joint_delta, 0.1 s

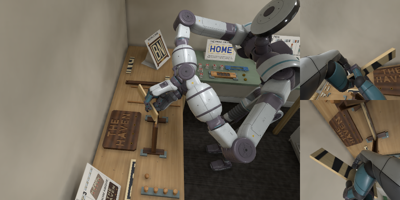R joints 129 6 -116 103 25 -64 -71, 795 230 1141, 92 32 24, 22 9 -97, 26, tips 24 26 134, 25 90 135, 9 56 78. L joints 85 46 -44 118 29 -102 58, 764 262 1167, 25 12 -96, -92 -29 -27, 21, tips 22 -37 153, 30 -78 155, 6 -79 154. Torso joints 472. Base. Camera 859 1012 1994, -7 -69 -72, -100 8 2

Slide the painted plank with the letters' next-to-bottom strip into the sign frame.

R500500500501500499500485t501519494i503480493m500500500 L492502500500496508502493t500497500i500505500m500504500
